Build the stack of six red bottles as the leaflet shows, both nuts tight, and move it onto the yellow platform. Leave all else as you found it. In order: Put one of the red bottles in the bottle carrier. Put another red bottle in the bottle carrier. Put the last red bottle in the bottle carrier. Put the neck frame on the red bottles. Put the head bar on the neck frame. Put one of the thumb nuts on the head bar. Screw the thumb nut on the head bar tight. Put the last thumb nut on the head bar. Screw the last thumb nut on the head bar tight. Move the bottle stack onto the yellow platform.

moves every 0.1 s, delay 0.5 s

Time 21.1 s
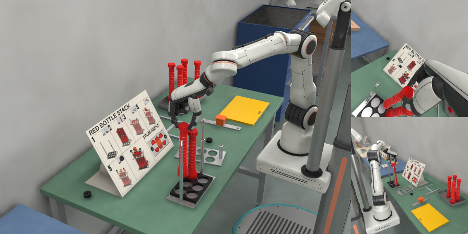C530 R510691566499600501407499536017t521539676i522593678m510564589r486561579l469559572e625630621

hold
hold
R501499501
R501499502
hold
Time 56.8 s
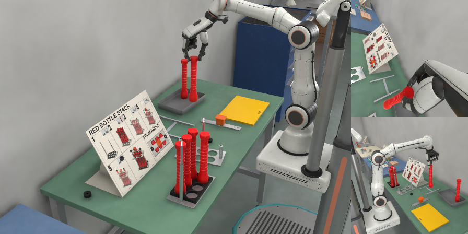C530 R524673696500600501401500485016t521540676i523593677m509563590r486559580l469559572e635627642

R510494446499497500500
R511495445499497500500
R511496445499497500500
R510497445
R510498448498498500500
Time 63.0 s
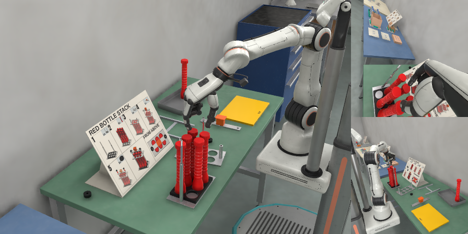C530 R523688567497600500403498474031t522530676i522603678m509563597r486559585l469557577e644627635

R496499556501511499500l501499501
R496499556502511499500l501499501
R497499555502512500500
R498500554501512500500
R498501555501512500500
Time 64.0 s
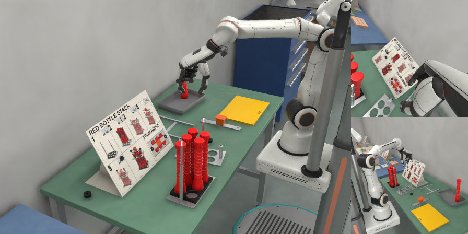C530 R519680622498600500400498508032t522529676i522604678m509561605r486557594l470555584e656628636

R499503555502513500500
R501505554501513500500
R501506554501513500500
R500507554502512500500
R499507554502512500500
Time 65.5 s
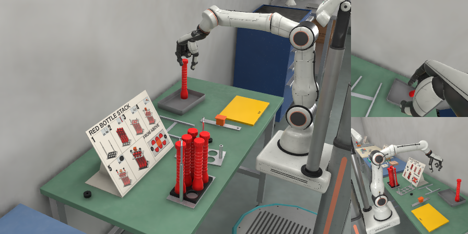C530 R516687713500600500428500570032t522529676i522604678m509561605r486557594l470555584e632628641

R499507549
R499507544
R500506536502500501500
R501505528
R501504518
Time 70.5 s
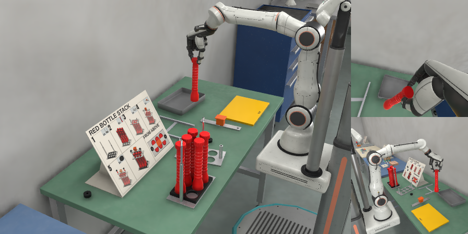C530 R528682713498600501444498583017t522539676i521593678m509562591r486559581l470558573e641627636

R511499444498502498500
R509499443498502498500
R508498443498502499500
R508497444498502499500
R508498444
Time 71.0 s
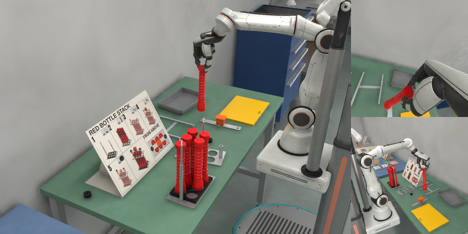C530 R534681684498600502448498586018t522539676i521593678m509564589r486560580l469560572e657628632

R507499444498501498500
R506499443498502498500
R505499442498502498500
R505498442498502498500
R505498444
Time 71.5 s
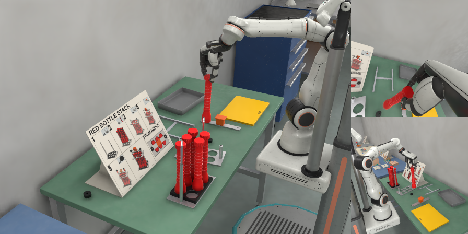C530 R539679653498600502452498588018t522539676i521593678m509564589r486560580l469560572e663629637

R504498444498501499500
R503499444498501499500
R502500444498501499500t500521494r500501499
R500501444499501499500
R499502444
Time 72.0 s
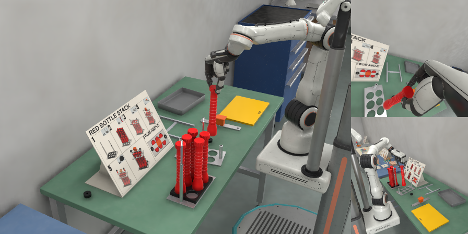C530 R543678622499600502456498590018t522539676i521593678m509564589r486560580l469560572e654627640

R498503444498500499500
R496502445498500499500
R493502445
R490504444
R486507448
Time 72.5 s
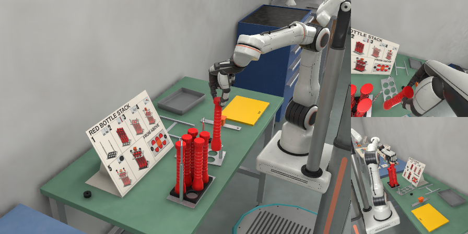C530 R544678595499600501458498591018t521539676i521593678m509564589r486560579l469560572e639627631

R479512454
R471516461
R464521477
R461523494
R466521505
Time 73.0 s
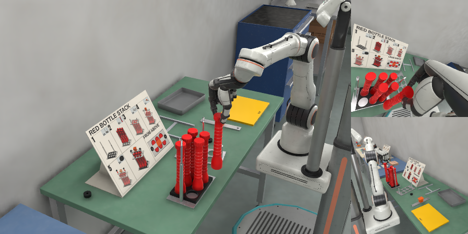C530 R541679561499600502459498591018t521539676i521593678m509564589r486561579l469560572e624632611

R475517508
R485512506
R492507504
R497504502
hold
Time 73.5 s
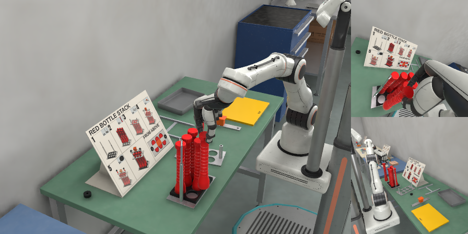C530 R525689545500600502459499591018t521539676i521593678m509564589r486561579l469560572e609645594

hold
hold
hold
R501499501
R501499502
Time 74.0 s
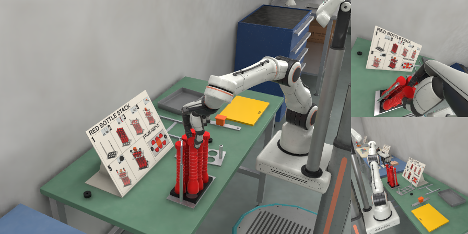C530 R517695547500600501459500591018t521539676i521593678m509564589r486561579l469560572e605647594

hold
hold
hold
R502505502500500501500
R503511502
R502514501500500501500
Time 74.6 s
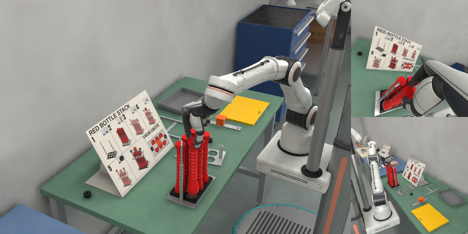C530 R517695547500600500459500591018t521539676i521593678m509564589r486561579l469560572e605646594

R500514500
R501511500
R501507501
R501503502500500501500
hold
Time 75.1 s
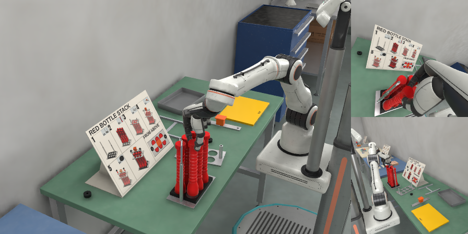C530 R518698548499600500458499591018t521539676i521593678m509564589r486561579l469560572e607645595

R501499501500500500500
hold
hold
Rt502515497i503485496
R501498501t500505499i501495499
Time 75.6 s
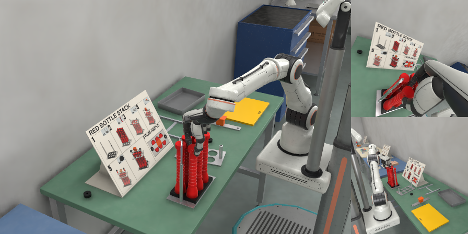C530 R517703548498600501459498591018t521539676i521593678m509564589r486561579l469560572e607645595

Rt500499500i500501500
R501496501t500499500
R501489501t500498500i500502500
R501481501t500498500i500502500
R501476501t500495500i500506500m500499502r500499502l500499502
R500476500t500493500i500508500m500499508
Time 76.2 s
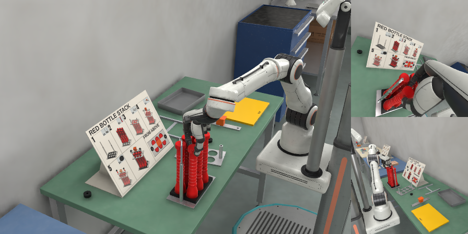C530 R518703548498600501459498591018t521539676i522593678m509564589r486561579l469560572e607645595

R500482501m500499508r500497509l501497507
R501489501m500500509r500498506l502496506
R501495502m500500508l501498507
Rm500499507r500500503l500499506
Rm500500503l500501504
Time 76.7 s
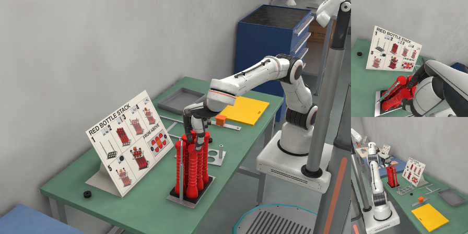C530 R518695548498600501459498591024t521535676i521597678m509564589r486561580l469560572e607645595

Rm500500502r500500503l500500503
Rm500500502r500500503
Rr500500503
Rr500500503 B499499500
B495493500
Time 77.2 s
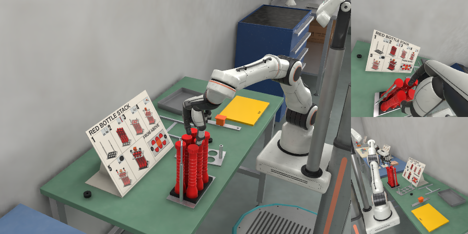C530 R518690548498600501459498591032t521529676i521604678m509563603r486558588l470556581e606646594

Rr500499501 B486482500
B477469500
B470461500
B468458500
B470460500
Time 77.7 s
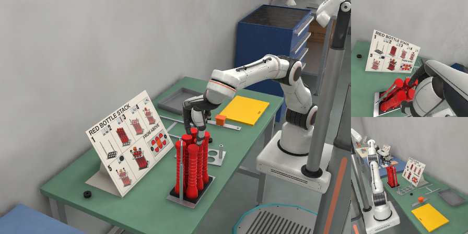C530 R518690548498600501459498591032t521529676i521604678m509562605r486558593l469556584e606646594

B475467501
B483478501
B493490500
hold
hold
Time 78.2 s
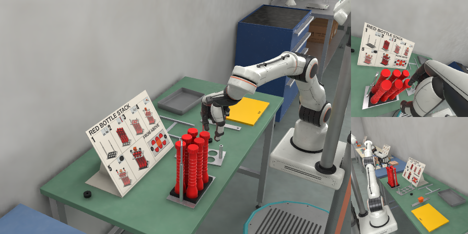C530 R537690555498600501459499591032t521529676i521604678m509562605r486557594l469556584e626646601

hold
hold
hold
hold
R501503507500499500500
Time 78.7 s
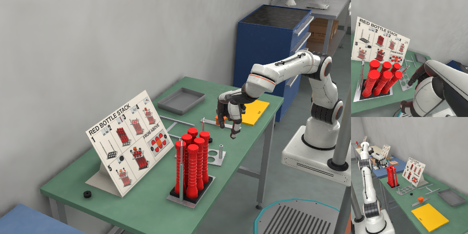C530 R549690559498600501458498591032t521529676i521604678m509562605r486557594l469556584e637646605

R502508515500497500500
R502514526500493500500
R502519534500490500500
R502522540499486500500
R502523543499483500500
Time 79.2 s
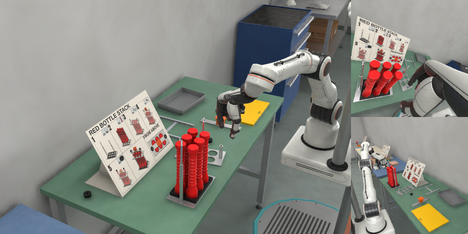C530 R549690559498600501459498591032t521529676i521604678m509562605r486557594l469556584e637646605

R502524541500483500500
R502525539500483500500
R502528536500482500500
R503529534500482501500
R504532533500482501500
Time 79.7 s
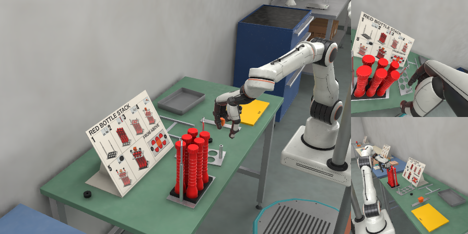C530 R549698571499600501447499585032t521529676i521604678m509562606r486557594l469556584e647635620

R505534533500482501500
R505534532500484501500
R505532530500487501500
R504528526500490500500
R503523521500492500500
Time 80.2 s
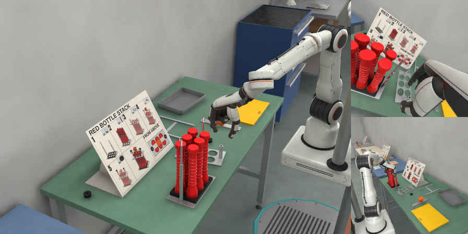C530 R550714593500600500420500560032t521529676i521604678m509562606r486557594l469556584e662628637

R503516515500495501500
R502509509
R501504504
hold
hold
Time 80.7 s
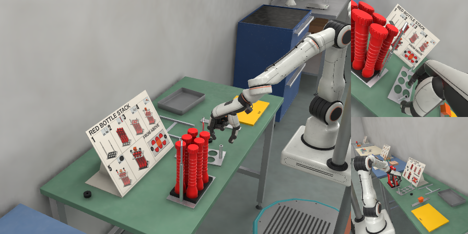C530 R552732609501600499407501536032t521529676i521604678m509562606r486557594l469556584e670627644

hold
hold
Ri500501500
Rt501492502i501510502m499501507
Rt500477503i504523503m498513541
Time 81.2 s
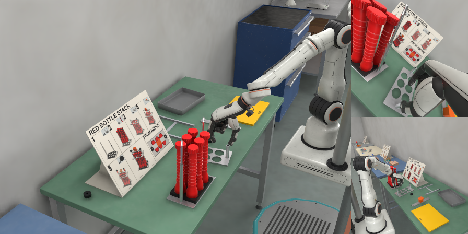C530 R553737613500600499405500531032t521529676i521604678m509562606r486557594l469556584e671627645

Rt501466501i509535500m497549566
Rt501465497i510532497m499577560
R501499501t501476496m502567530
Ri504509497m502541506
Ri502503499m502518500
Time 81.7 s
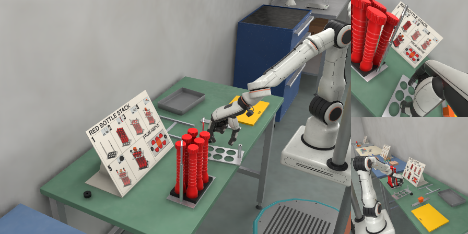C530 R553737613500600500405500532035t521528677i522607679m509562607r486557594l469556584e671627645

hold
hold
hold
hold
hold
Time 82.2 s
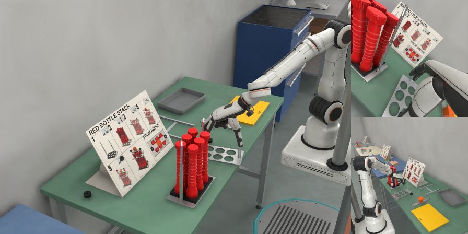C530 R553737613500600500405500532136t522485675i533647678m508640678r486557594l469556584e671627645

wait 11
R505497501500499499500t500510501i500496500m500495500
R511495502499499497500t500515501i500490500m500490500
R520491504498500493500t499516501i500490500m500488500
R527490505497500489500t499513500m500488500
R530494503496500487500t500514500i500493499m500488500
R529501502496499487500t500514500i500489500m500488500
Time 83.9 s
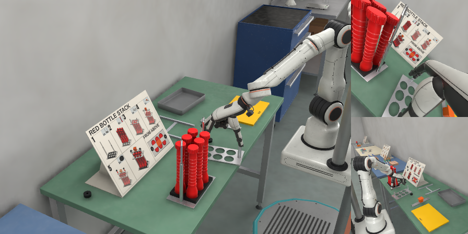C530 R553737613500600500405500531136t522484675i534647678m509649678r486557594l469556584e671627645

R524506502497499489500t500514500i500489500m500488500
R519506503497500492500t500512500i500488500m500488500
R513505502498500495500t500510500i500489500m500488500
R507504501t500509500i500489500m500488500
R503503501t500508500i500488500m500488500
